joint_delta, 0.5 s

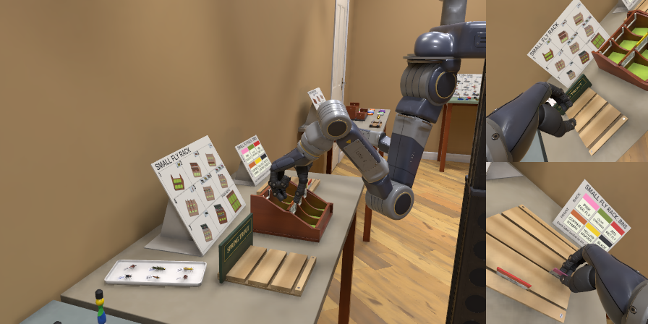R joints 58 20 -41 79 28 -57 -23, 528 -360 49, 6 0 -100, 100 2 6, 0, tips 15 40 124, 24 53 125, 6 53 125, -10 40 64, -21 39 58. L joints 46 21 5 113 34 -112 -46, 376 393 220, 0 0 -100, -97 24 0, 24, tips 15 -27 124, 23 -66 126, 7 -66 125, -10 -40 66, -22 -39 59. Torso joints 722. Base. Camera 112 1344 576, 37 -89 -26, -93 -38 0

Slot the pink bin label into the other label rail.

R492531514581494402547500t502516493i498491496m500492496r500500496l500501496 L500500500500500500500501t500501500i499499500r500500499l500500500 B500500500
